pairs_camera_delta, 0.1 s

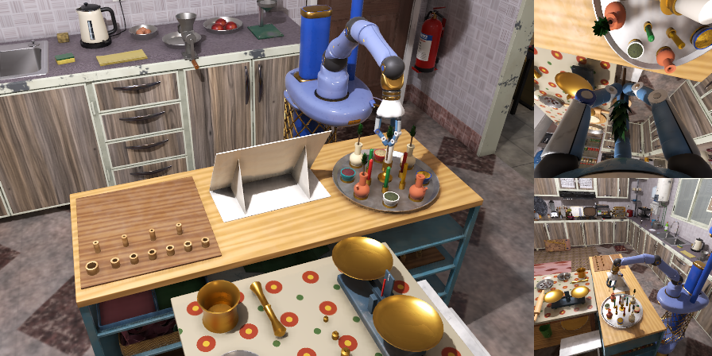R 417 -124 1720, 4 93 37, 100 -4 -1, 1, tips 0 -9 147, 8 4 146, -7 4 147. Base. Camera 1176, 0 -81 -59

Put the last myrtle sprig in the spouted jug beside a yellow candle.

position x=-1 y=-1 z=+0 rotation rx=+0.0 ry=+0.0 rz=-0.1 grip=-1 thumb thumb_x=+0 thumb_y=+7 thumb_z=-4 index index_x=-6 index_y=-5 index_z=-4 middle middle_x=+8 middle_y=-5 middle_z=-4 | base forward=+0 left=+8 turn_left=+0.0
